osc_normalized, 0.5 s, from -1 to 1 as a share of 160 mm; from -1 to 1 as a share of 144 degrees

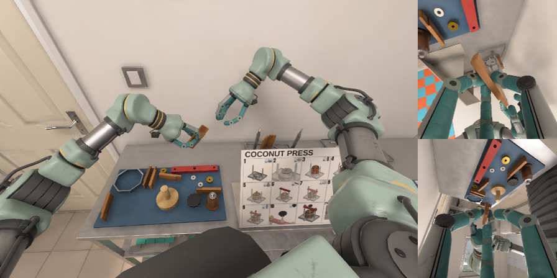R 528 -284 303, 1 63 -78, -92 32 24, 24, tips 0 -20 146, 17 11 146, -18 10 146. L 525 -167 246, -2 -71 -71, 100 -3 0, 7, tips 0 15 146, 7 -7 143, -6 -7 143. Base. Head -24 41. Camera 104 -37 632, 68 -30 -67, -41 -91 0

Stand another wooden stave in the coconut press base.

[-0.007, 0.183, 0.046, 0.028, -0.074, 0.077, 0.66, 0.000, 0.000, 0.000, 0.000, 0.000, 0.000, 0.000, 0.000, 0.000, 0.000, 0.000, 0.000, 0.000, 0.000, 0.000, 1.00, 0.000, 0.000, 0.000, 0.000, 0.000, 0.000, 0.000, 0.000, 0.000, 0.000, 0.000, 0.000, 0.000, 0.000]
